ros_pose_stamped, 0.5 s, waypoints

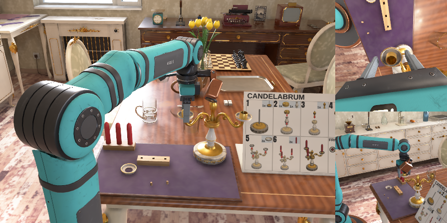R 431 -399 229, 0 0 -100, 94 -34 0, 73. Camera -440 -2 730, 83 -31 -46, -35 -94 0
pose: {position: {x: 0.4307, y: -0.3988, z: 0.2288}, orientation: {x: 0.819, y: 0.574, z: 0.000, w: 0.000}}
gripper: {position: 0.0725}

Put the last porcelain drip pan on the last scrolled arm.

pose: {position: {x: 0.4352, y: -0.3677, z: 0.2515}, orientation: {x: 0.819, y: 0.574, z: 0.001, w: 0.000}}
gripper: {position: 0.0736}
